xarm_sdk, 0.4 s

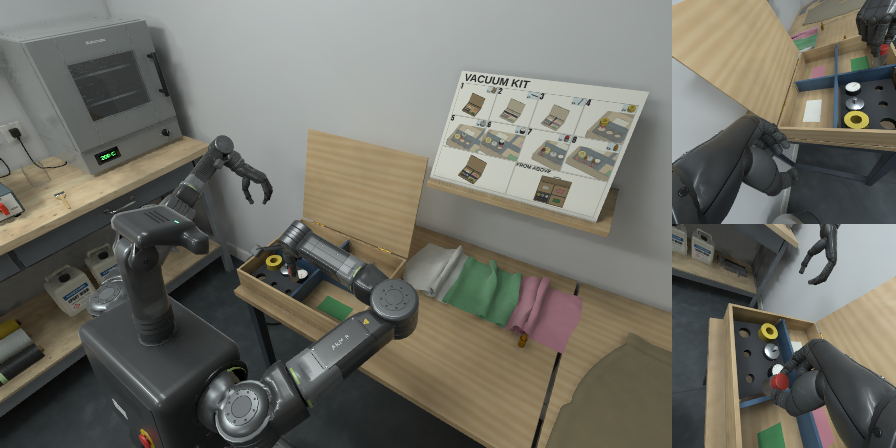R 464 57 135, 0 0 -100, 62 79 0, 11, tips 16 29 124, 15 64 125, 7 45 62, -10 43 56, -22 41 51. L 636 367 177, -15 -10 -98, -57 82 1, 31, tips 15 -23 124, 21 -70 125, 4 -70 125, -12 -70 121, -27 -72 109. Base. Camera -85 -551 903, 63 49 -60, 58 -81 -6
right.set_servo_cartesian([464.3, 56.6, 135.0, 180.0, 0.0, 141.8])
right.set_gripper_position(94)
right.move_thumb(16.4, 29.2, 124.0)
right.move_index(15.1, 64.3, 125.0)
right.move_middle(6.5, 45.2, 62.5)
right.move_ring(-9.9, 42.9, 55.9)
right.move_little(-21.7, 41.4, 50.7)
left.set_servo_cartesian([636.1, 367.3, 176.6, 179.6, -10.2, -144.9])
left.set_gripper_position(278)
left.move_thumb(15.2, -23.4, 124.0)
left.move_index(21.0, -70.0, 125.3)
left.move_middle(3.9, -69.7, 125.5)
left.move_ring(-12.4, -70.4, 121.2)
left.move_little(-27.1, -72.1, 109.5)
base.move(0.0, 0.0, 0.0)

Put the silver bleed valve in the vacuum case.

right.set_servo_cartesian([459.1, 141.0, 135.6, 179.7, -0.3, 143.8])
right.set_gripper_position(0)
right.move_thumb(17.4, 42.1, 120.2)
right.move_index(16.9, 51.7, 121.4)
right.move_middle(6.5, 44.5, 63.1)
right.move_ring(-10.0, 43.1, 55.8)
right.move_little(-21.0, 40.6, 51.4)
left.set_servo_cartesian([636.1, 367.0, 176.7, 179.5, -10.2, -144.9])
left.set_gripper_position(279)
left.move_thumb(15.2, -22.8, 124.2)
left.move_index(21.0, -70.1, 125.5)
left.move_ring(-12.3, -70.8, 121.7)
left.move_little(-27.2, -72.2, 109.5)
